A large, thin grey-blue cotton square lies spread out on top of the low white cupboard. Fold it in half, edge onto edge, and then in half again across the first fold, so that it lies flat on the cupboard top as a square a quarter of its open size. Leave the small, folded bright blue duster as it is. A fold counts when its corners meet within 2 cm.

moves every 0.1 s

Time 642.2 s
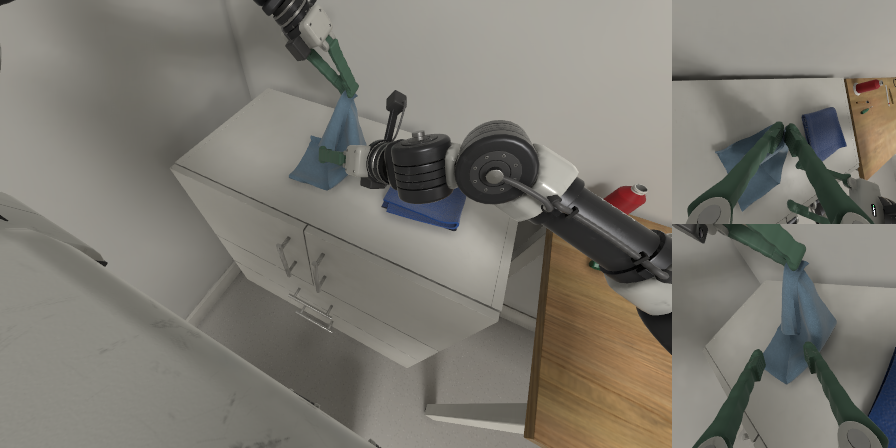C556 R500599360461555574592528527064e598568264 L509582392560580502558458431003e403513343

R488501507503516495500
R489503510503516495504
R489507514504515495500
R489511518504515495503
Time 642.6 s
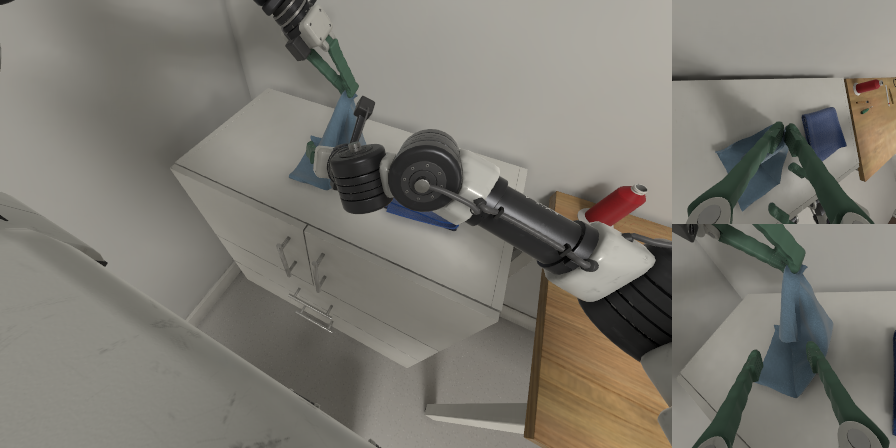C556 R496601365484553583598521506071e584569270 L509582392560580502558458431003e403513343

R490513522503516495500
R491513523503515495500
R495509515503510497500
R499503505e490501501
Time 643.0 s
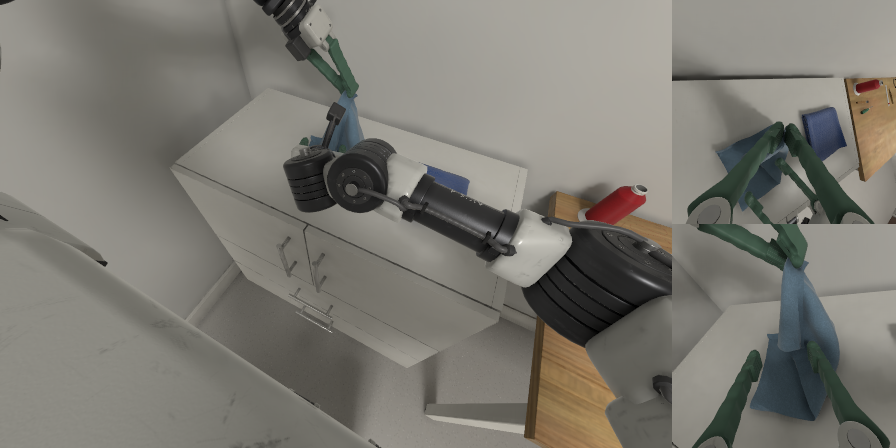C556 R493605373502550587598515489072e568566274 L509582392560580502558458431003e403513343

hold
L501500499
L500500500
hold
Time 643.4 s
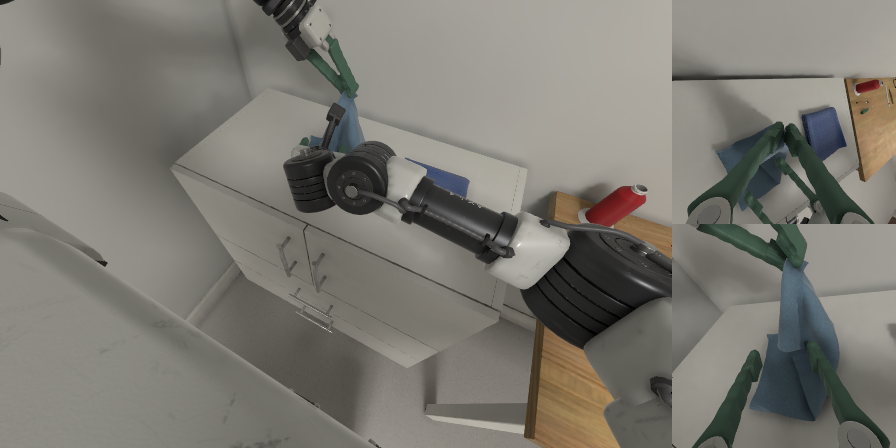C556 R493605373502550587598516489072e568567274 L509582392560580502558458431003e403513343

hold
hold
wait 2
R502502507
R504504513e496500500
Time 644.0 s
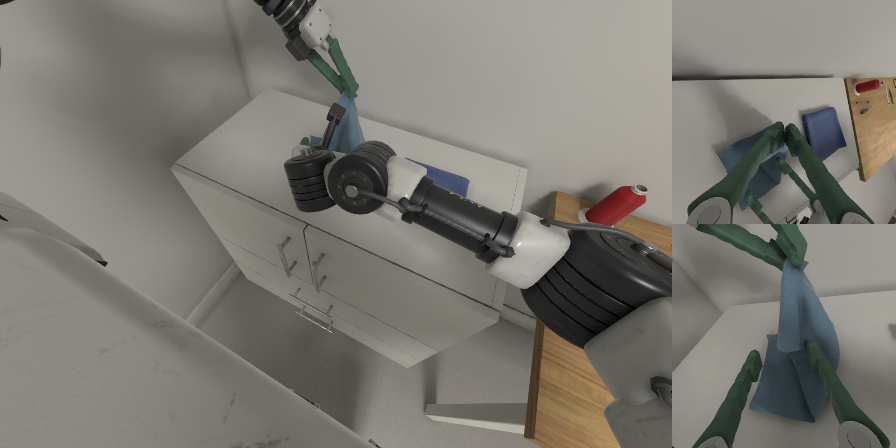C556 R493605374502550587598516489072e568567274 L509582392560580502558458431003e403513343

R504505516e496504499
R504505515e495506498
R504504515e495506498
R504503514e496506498
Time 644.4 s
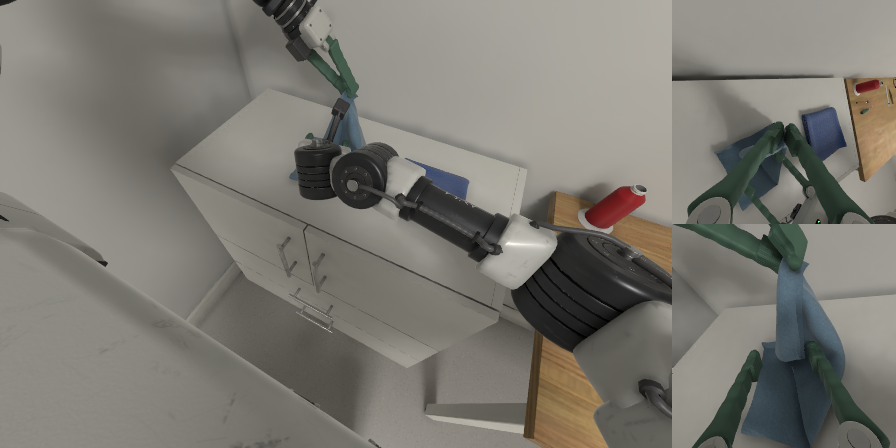C556 R495608381502550586598515489072e565569274 L509583392560580502558458431003e403513343

R503503508
R501501503
hold
R500499500500500500475
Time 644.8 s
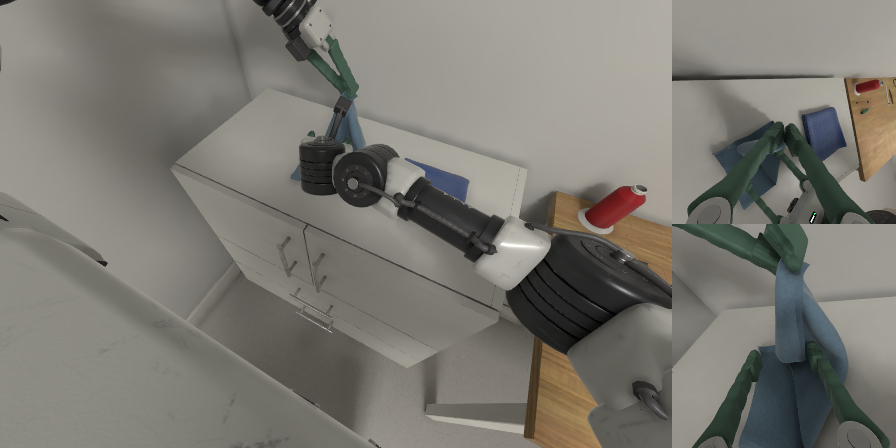C556 R495608383501550587598515489072e565570273 L509583392560580502558458431003e403513343

hold
hold
hold
hold
